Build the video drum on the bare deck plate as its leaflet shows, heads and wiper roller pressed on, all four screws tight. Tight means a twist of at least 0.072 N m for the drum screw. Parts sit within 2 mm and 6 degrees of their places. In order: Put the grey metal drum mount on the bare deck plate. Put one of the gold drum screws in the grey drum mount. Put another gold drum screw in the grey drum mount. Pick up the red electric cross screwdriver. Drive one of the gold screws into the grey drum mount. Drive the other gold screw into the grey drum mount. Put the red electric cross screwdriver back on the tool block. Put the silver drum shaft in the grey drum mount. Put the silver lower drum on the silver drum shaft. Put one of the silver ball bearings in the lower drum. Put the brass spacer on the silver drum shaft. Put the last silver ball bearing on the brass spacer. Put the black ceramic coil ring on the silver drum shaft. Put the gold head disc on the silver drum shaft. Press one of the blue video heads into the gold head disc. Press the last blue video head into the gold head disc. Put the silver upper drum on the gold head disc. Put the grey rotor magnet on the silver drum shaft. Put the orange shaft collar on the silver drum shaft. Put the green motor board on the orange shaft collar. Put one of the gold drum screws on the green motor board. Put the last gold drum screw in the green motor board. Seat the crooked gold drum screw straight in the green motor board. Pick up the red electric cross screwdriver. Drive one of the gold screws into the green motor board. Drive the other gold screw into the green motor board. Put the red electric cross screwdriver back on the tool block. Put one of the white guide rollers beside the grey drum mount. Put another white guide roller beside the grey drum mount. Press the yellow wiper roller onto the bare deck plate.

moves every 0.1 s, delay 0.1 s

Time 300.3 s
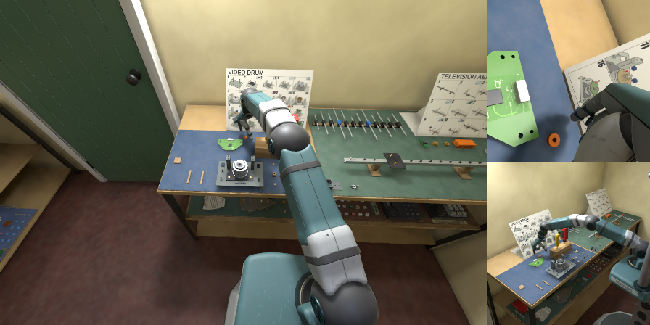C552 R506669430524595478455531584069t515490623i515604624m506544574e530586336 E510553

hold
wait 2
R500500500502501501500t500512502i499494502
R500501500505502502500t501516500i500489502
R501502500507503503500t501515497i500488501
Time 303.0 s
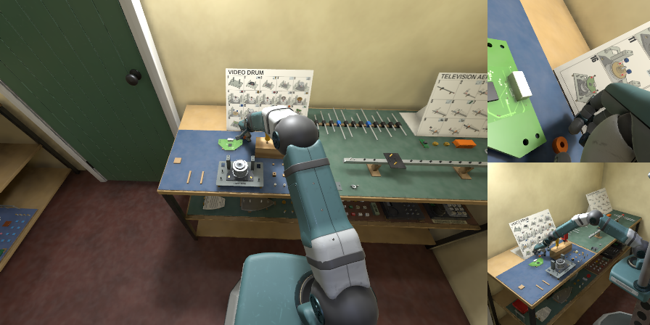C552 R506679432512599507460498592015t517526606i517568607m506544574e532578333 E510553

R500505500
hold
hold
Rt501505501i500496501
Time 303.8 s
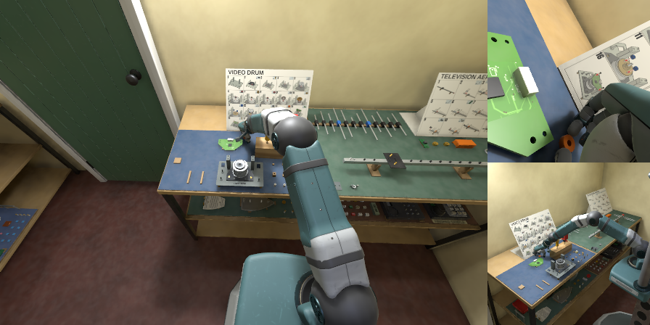C552 R506681433512599507460498592008t518531606i518563607m506544574e531579333 E510553

Rt500501500i500496500
Rt500498500i500499500
Rt500501499i500499499m500500499
R501501500t500503498i500497498m500500497
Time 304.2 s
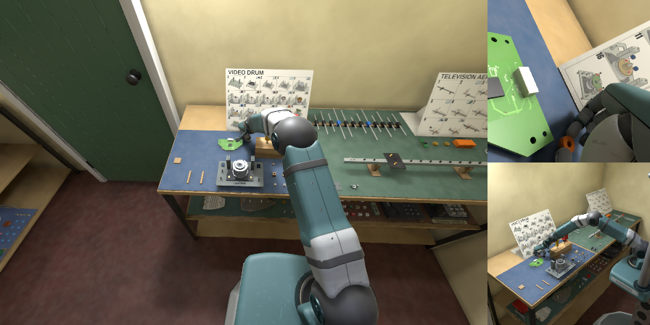C552 R506681433512599507460498592007t518530606i518561607m506544574e531579333 E510553

Rt501505498i501496498
Rt501505498i501495498m500500497
Rt500503499i500497499m500500497
Rt500501500i500498500m500500497
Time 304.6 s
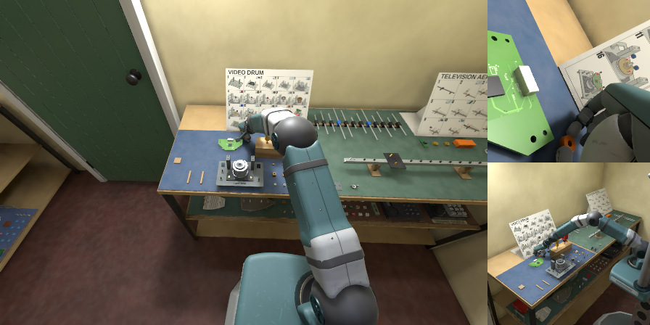C552 R506681433512599507460498592005t518532606i518561607m506544570e532579333 E510553

Rm500500497
Rm500500497
hold
Rt500502499i500497499
Rt500501499
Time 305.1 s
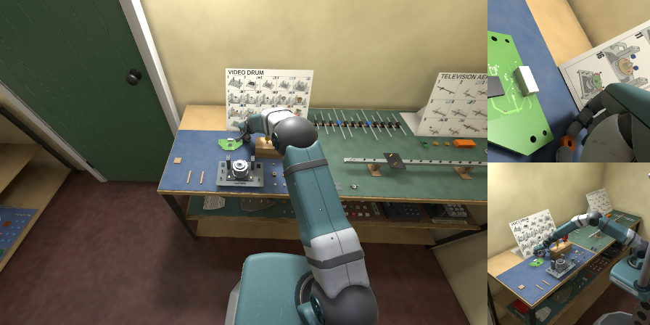C552 R506681433512599507460498592005t518532606i518561607m506544566e532579333 E510553

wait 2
R501500500i500498500
R501498500
R500494500
R500489499
R499482496
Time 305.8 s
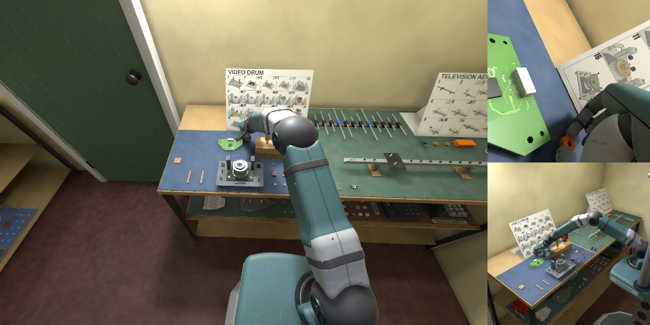C552 R506679432512599507460498592005t518532606i518561608m506544566e532577333 E510553

R499477490500499500500
R498473477
R497472465500498500500
R496474455499497500500i501497498
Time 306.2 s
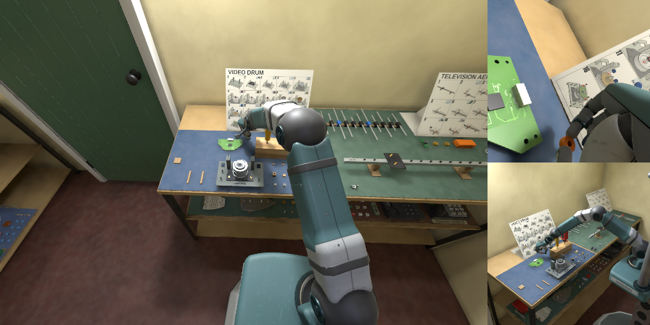C552 R505668423512599508459497591005t518532606i518561608m506544566e532564325 E510553

R495477450499497500500i501496498
R495481447499496500500t500502499m500501499
R495484446499496500500t500503499i500495498m500501498
R495486445499496500500m500501498
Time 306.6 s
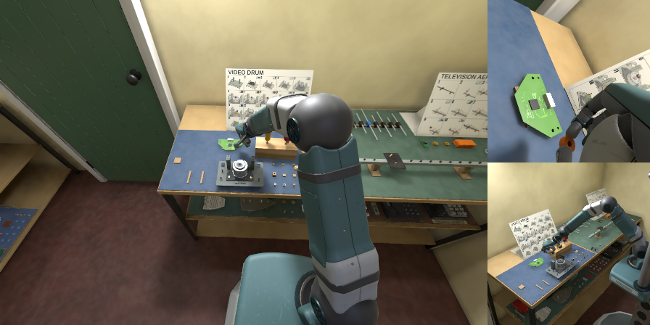C552 R503659401511599509454497589005t518532606i518561607m506545565e533548310 E510553

R496488446499496500500t500504498i501495497m500500498
R496492451499496500500
R496495458499496500500t500505498i501493498m500500499
R496497470499497500500
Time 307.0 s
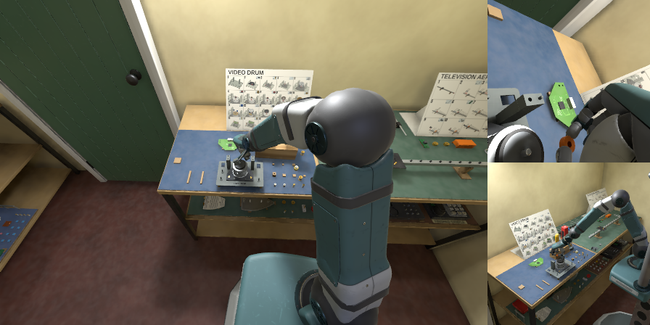C552 R502655381511599510449497586005t518532606i518560607m506545563e535539297 E510553

R497499480499498500500
R498501490i501495497
Rt500503499i501496498
R499500499t500502499i500497498m500500501
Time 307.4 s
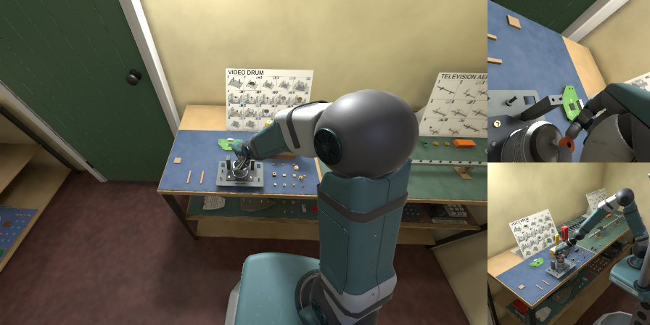C552 R501655375511599509447498585005t518532607i518560608m506545563e535537294 E510553

Rm500499502
Rm500499503
hold
R498502501
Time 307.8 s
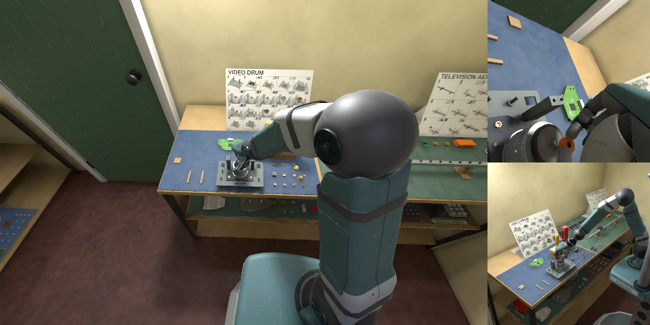C552 R501655375511599509447498585005t518532607i518560608m506544566e535537294 E510553

R496504500500499500500
R496505500
R497504500
R499503500
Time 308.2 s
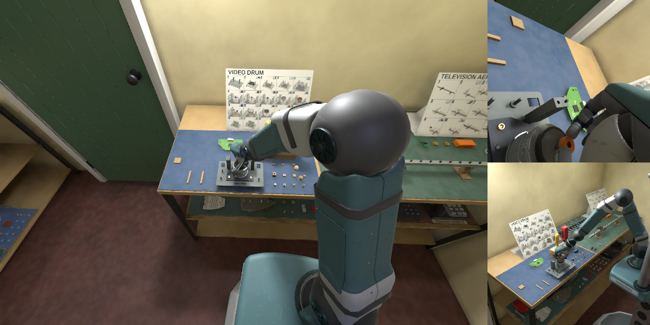C552 R499657375511599509447498584005t518532607i518560608m506544566e534538295 E510553

R500503500
R500503500
R500503500
R500503500
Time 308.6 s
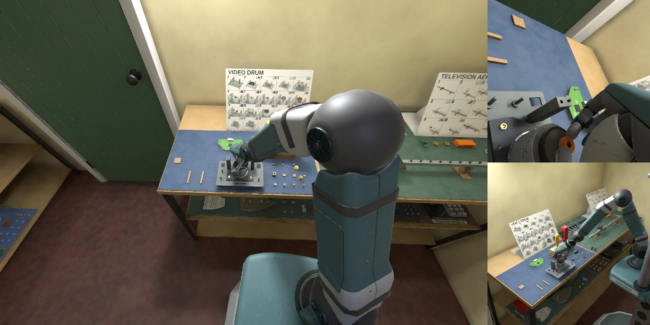C552 R499658375510599509447498584005t518532607i518560608m506544566e534539296 E510553

hold
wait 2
R500500499
R501501499
R501502499
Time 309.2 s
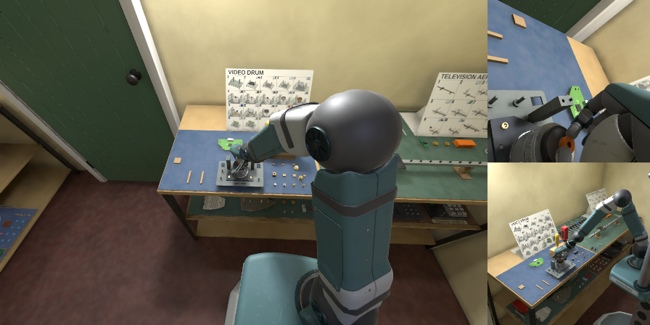C552 R499659375510599509447498584005t518532607i518560608m506544566e534539296 E510553

R501502498
hold
hold
hold
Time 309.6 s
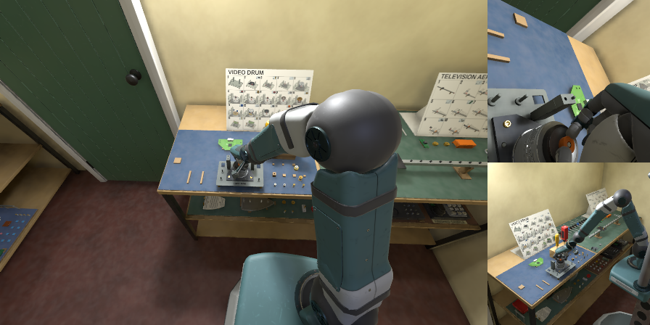C552 R500659375510599509447498584005t518532607i518560608m506544566e534539296 E510553

Rt500501499i500498499
Rt499500500i500499500
Rt500498500i500502500
Rt500495501i500504500
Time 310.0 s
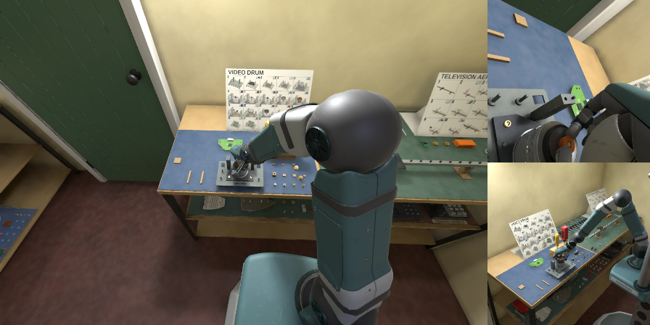C552 R500659375510599509447498584006t517531607i518561608m506544566e534539296 E510553

Rt500493501i499507500m500500502
Rt500496500i499506500m500500505
Rt500499499i500503499m500500506
Rm500500505
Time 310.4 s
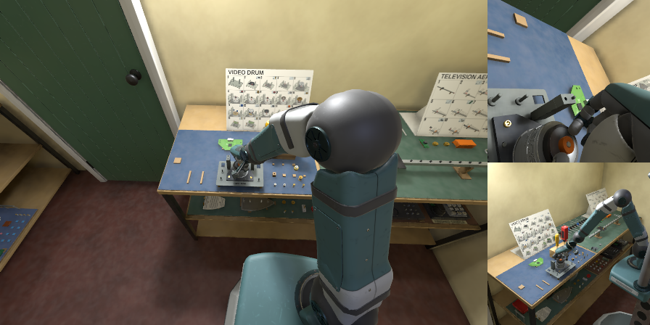C552 R500659375510599509447498584015t517526607i517568608m506544571e534539296 E510553

R500497500
R500491500m500500502
R500486500
R500484500
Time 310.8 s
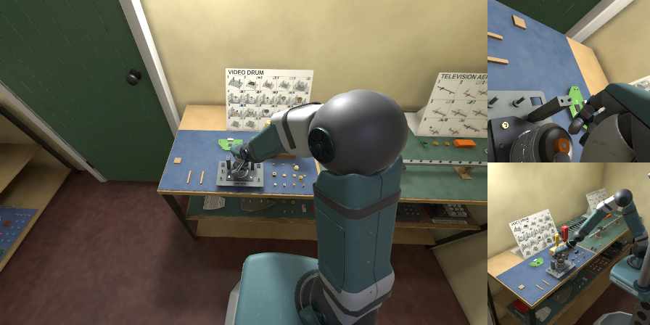C552 R500656375510599509447498584015t517526607i518568607m506544574e535538294 E510553

R500487500
R500493500
hold
hold
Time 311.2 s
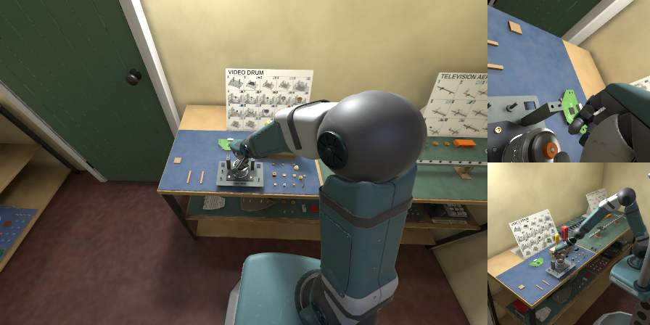C552 R500653375510599509447498584015t517526607i518568607m506544574e536536292 E510553

hold
Rt500500501i499501503
Rt501494509i498508511
Rt500481517i497522517
Rt499470515i498530513
Rt500470507i500524505
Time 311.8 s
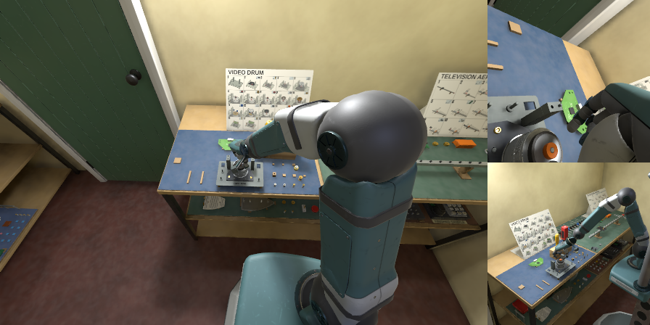C552 R500653375510599509447498584044t518508623i514591625m506544574e536536292 E510553

Rt499481501i501513499
Rt498491498i501506498
hold
hold
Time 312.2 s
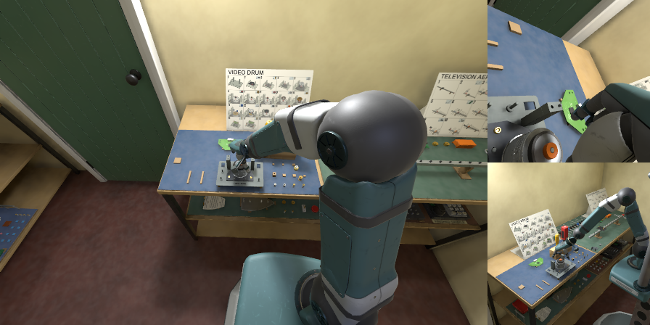C552 R500653375510599509447498584070t516488623i515602625m506544574e536536292 E510553

hold
R500495503499501500500t500506502i500495501
R499490507499502501500
R497490512498505503500t500506502i500498500
